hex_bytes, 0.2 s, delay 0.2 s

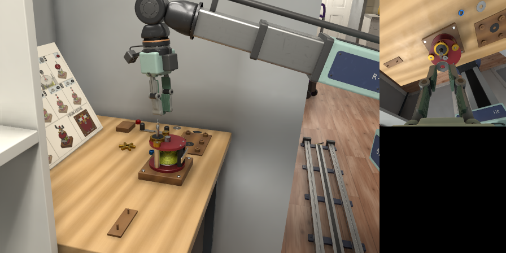R -53 292 869, 12 99 -8, 59 0 81, 23. Base. Camera 466, 2 36 93, 100 -4 0

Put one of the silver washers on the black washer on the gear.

7FF7FF809800800800C80800800800
